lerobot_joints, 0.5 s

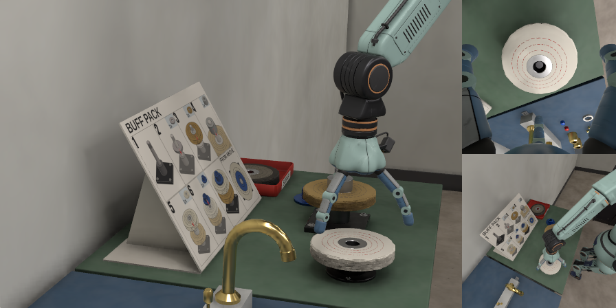R joints -57 28 102 -9 47 -70, 264 419 107, 1 0 -100, -68 73 0, 142, tips 0 -94 139, 81 47 139, -81 47 140. Torso joints 284. Base. Camera -141 1644 580, 45 -85 -27, -88 -47 1
{"j1.pos": -57.1, "j2.pos": 27.6, "j3.pos": 101.7, "j4.pos": -9.0, "j5.pos": 46.6, "j6.pos": -70.1, "grip.pos": 100, "thumb_x.pos": 0.0, "thumb_y.pos": -94.0, "thumb_z.pos": 139.4, "index_x.pos": 81.5, "index_y.pos": 46.6, "index_z.pos": 139.4, "middle_x.pos": -81.2, "middle_y.pos": 46.6, "middle_z.pos": 139.6, "t1.pos": 283.7, "forward.pos": 0.0, "left.pos": 0.0, "turn_left.pos": 0.0}

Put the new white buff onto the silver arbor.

{"j1.pos": -56.9, "j2.pos": 30.2, "j3.pos": 103.0, "j4.pos": -9.5, "j5.pos": 42.7, "j6.pos": -69.4, "grip.pos": 100, "thumb_x.pos": 0.0, "thumb_y.pos": -94.5, "thumb_z.pos": 139.7, "index_x.pos": 81.6, "index_y.pos": 46.3, "index_z.pos": 139.5, "middle_x.pos": -81.4, "middle_y.pos": 46.8, "middle_z.pos": 139.4, "t1.pos": 283.6, "forward.pos": 0.1, "left.pos": 0.0, "turn_left.pos": 0.0}
